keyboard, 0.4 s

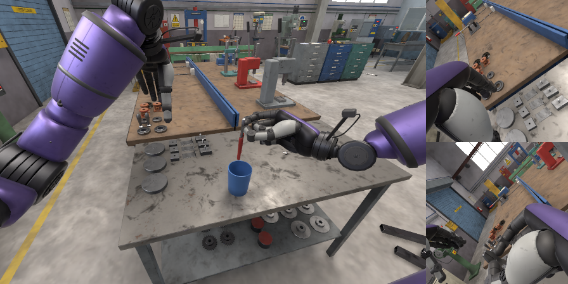R 108 312 560, -99 12 6, 6 -1 100, 3, tips 29 60 196, 31 101 198, 11 79 109, -18 75 98, -39 73 89. L -181 272 657, 0 100 0, 25 0 -97, 168, tips 26 19 216, 37 -182 218, 7 -183 219, -22 -184 213, -49 -181 180. Camera 600, 0 56 83, 100 0 0

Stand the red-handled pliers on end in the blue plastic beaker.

R> d16 f4 s24 q4 j4 x3
